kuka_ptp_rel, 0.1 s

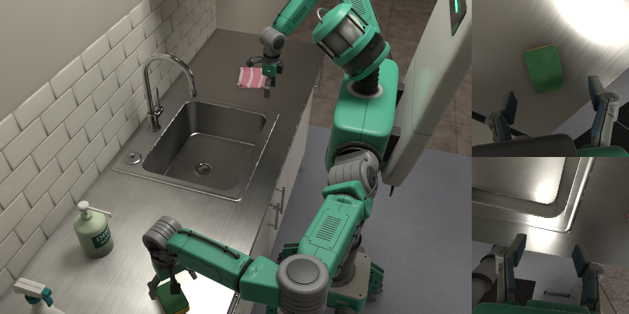R joints 151 31 24 127 -54 -49 52, 388 -269 153, 0 0 -100, -1 -100 0, 70. L joints 145 82 29 100 -85 -83 -27, 415 597 92, 0 0 -100, -66 -75 0, 100. Torso joints 369. Base. Camera 65 1112 1124, 23 -69 -69, -95 -31 -1

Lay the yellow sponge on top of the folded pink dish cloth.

; hold
